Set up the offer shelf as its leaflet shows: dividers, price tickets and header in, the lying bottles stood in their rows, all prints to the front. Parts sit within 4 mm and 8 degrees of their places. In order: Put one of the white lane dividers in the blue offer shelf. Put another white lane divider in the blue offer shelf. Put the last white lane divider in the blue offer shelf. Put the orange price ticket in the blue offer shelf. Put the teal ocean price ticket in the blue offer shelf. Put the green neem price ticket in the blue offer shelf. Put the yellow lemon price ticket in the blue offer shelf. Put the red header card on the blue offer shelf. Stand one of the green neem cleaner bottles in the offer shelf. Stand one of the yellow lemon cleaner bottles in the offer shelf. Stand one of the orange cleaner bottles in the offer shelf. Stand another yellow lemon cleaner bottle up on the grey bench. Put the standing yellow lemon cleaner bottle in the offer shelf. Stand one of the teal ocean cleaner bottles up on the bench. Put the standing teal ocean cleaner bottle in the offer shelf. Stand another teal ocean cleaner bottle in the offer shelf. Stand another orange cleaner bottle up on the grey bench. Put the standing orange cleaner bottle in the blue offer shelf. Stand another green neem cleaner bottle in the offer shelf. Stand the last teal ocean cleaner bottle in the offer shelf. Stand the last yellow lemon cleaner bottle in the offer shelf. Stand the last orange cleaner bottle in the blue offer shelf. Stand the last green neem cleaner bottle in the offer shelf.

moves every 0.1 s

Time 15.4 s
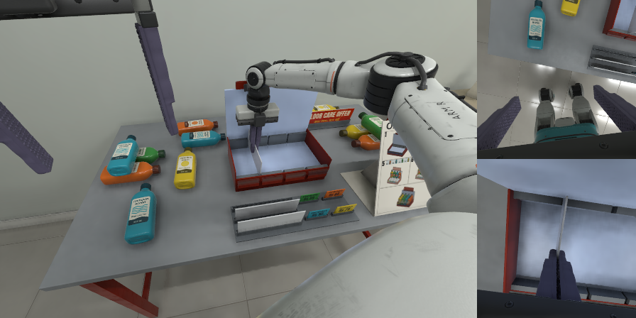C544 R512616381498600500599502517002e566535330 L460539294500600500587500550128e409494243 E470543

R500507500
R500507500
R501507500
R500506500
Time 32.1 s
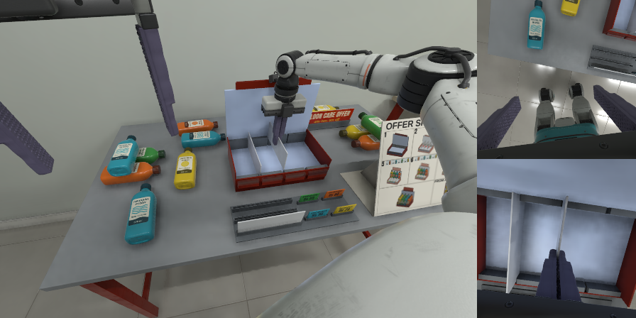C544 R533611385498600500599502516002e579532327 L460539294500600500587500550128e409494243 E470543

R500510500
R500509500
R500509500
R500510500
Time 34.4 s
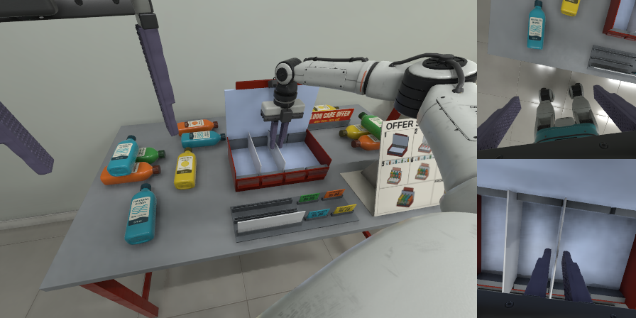C544 R533613385498600500599502517020e579535327 L460540294500600500587500550128e409494243 E470543

R498470491500495500500
R497477484500490500500
R497487479499486500500
R496495476499484500500
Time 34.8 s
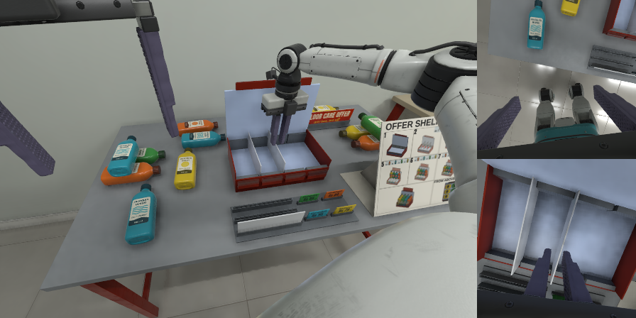C544 R531605378498600500595502532020e584530324 L460540294500600500587500550128e409494243 E470543

R496500473500483500500
R495500473500482500500
R496500473499482500500
R496501473499483500500
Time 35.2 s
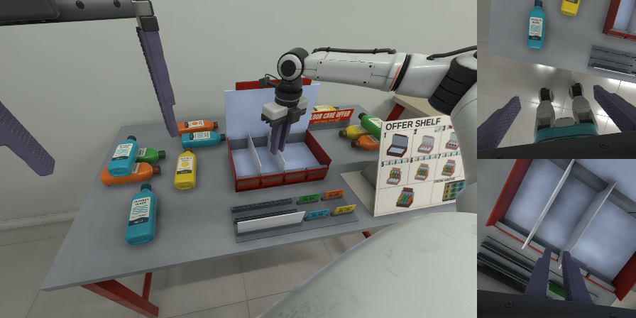C544 R530605366498600499583502556020e590531322 L460540294500600500587500550128e409494243 E470543

R495501473499483500500
R495500473500483500500
R495500473500483500500e507497495
R495500474499483500500
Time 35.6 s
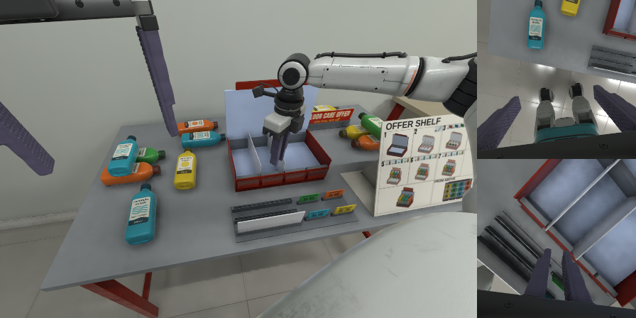C544 R527605354498600499565502576020e594531319 L460540294500600500587500550128e409494243 E470543

R496500474499483500500
R496501474499483500500
R495500474500483500500
R495500474500482500500
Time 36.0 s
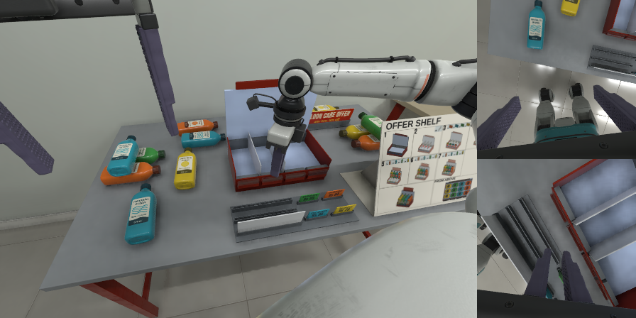C544 R525605343499600499543501590020e596531318 L460540294500600500587500550128e409494243 E470543

R496500474499482500500
R496501474499483500500
R495500474500483500500
R495500473500483500500
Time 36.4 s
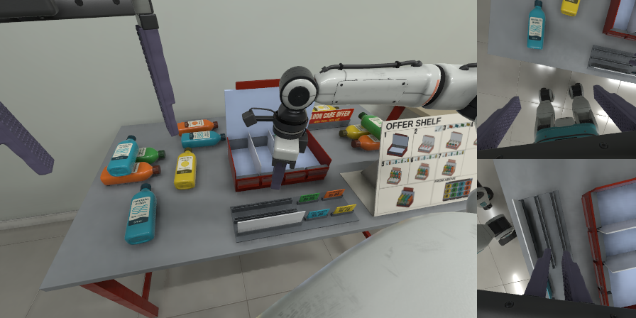C544 R523605331499600499518501598020e597531317 L460540294500600500587500550128e409494243 E470543

R495500473499483499500
R496501473499483499500
R496505474500483500500e498497501
R496511475500484500500
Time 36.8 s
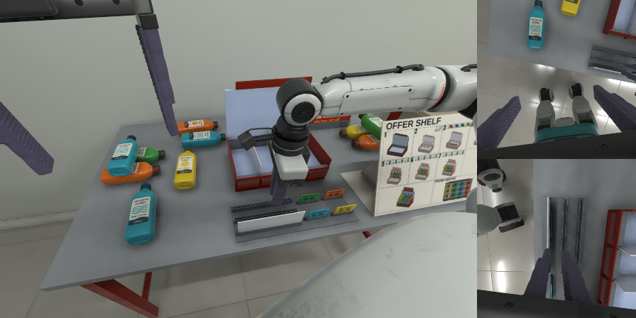C544 R521606320500600499492501600020e596531317 L460540294500600500587500550128e409494243 E470543

R497524483499489500500
R499536491499494500500
R500538497
R500532499
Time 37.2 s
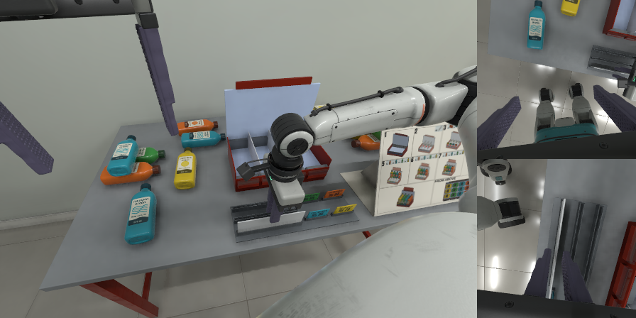C544 R521620316501600498484502599020e594534319 L460539294500600500587500550128e409494243 E470543

R500525500
R499519501
R499513501
R500507500
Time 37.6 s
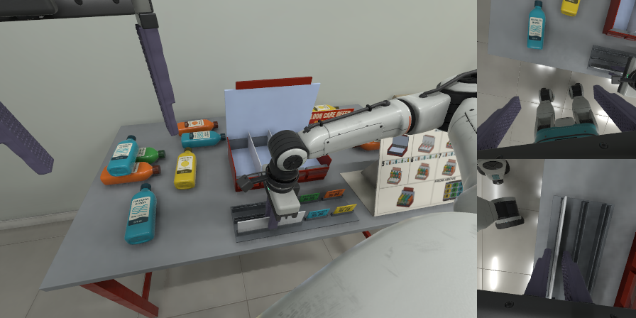C544 R521628316501600498484502599020e592538321 L460539294500600500587500550128e409494243 E470543

R500503500
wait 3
R500500500500500500480
hold
hold
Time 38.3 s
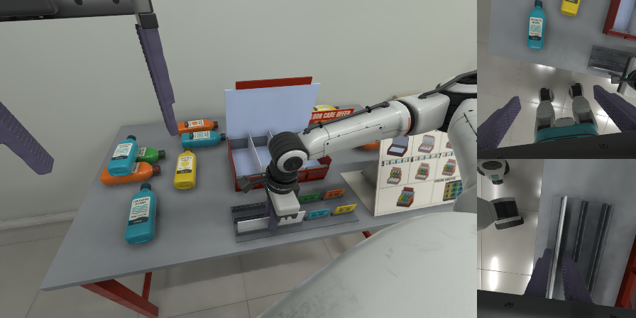C544 R521628316500600498484502599020e592538321 L460539294500600500587500550128e409494243 E470543

hold
hold
hold
R500498501
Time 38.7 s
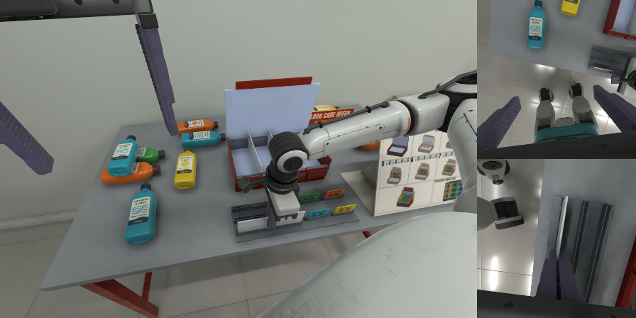C544 R521628316501600498484502599002e592538321 L460539294500600500587500550128e409494243 E470543

R500494501
R500488500e503493498
R500481500
R500472500
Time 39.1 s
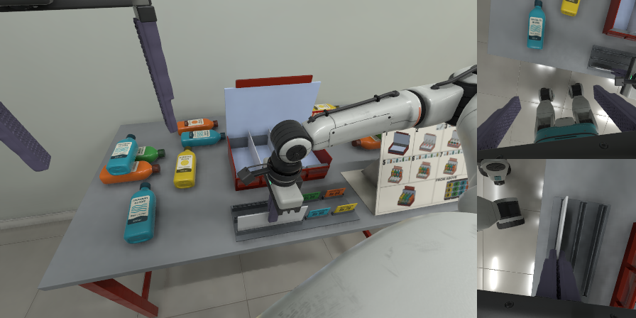C544 R521621316500600498484502599002e593535320 L460538294500600500587500550128e410493243 E470543

R500463500
R500457499
R500454499e504483496
R502458505500503500500
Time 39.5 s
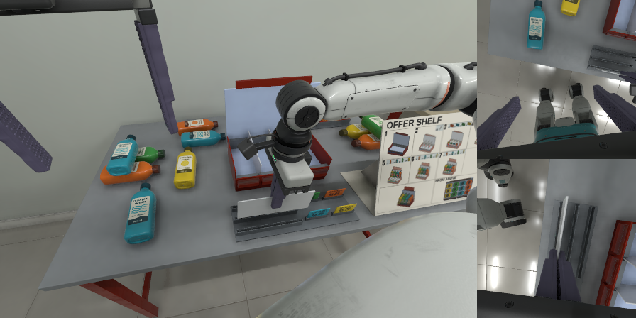C544 R521603316500600499484501599002e596530318 L460539294500600500587500550128e410494243 E470543

R506468515500509500500
R511481522499514500500
R513492527499517500500
R513498528500518499500
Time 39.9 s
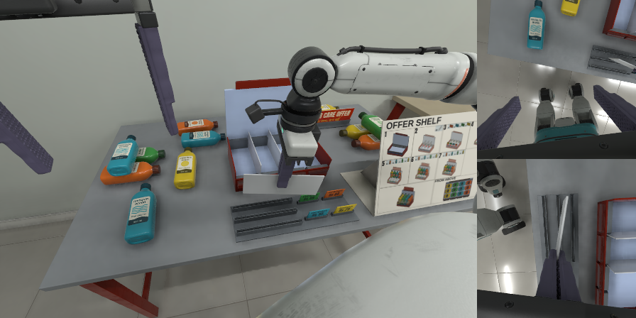C544 R526595326499600497506503600002e600529315 L460539294500600500587500550128e409494243 E470543

R513500528501518499500
R513500528501518500500
R513500529500518500500
R513500529500518500500
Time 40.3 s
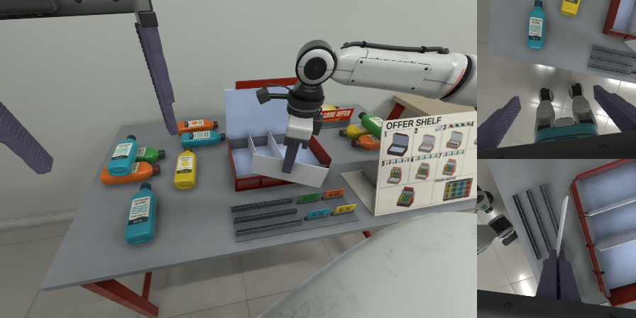C544 R531595338499600497533503594002e602530313 L460539294500600500587500550128e409494243 E470543

R513500528501518500500
R514500527501518500500e501498499
R514500528501518499500
R513500528500518500500
